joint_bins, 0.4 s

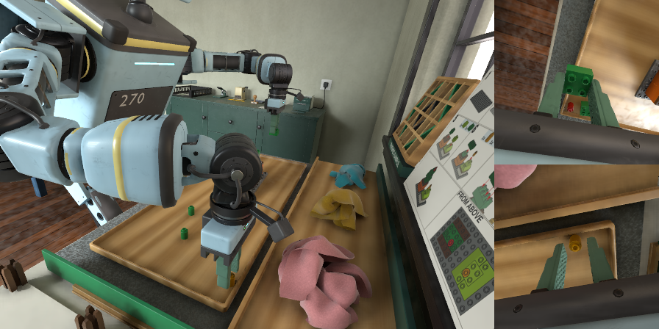R joints 94 44 -69 74 72 -89 27, 595 -348 33, 0 0 -100, 1 -100 0, 28. L joints 123 57 -98 110 91 -85 56, 482 287 131, 0 0 -100, 4 -100 0, 31. Torso joints 386. Base. Camera 721 -639 373, -32 86 -39, 93 37 7

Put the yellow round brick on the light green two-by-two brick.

126 127 128 126 127 130 127 64 128 128 128 128 128 128 128 1 128 128 128 128
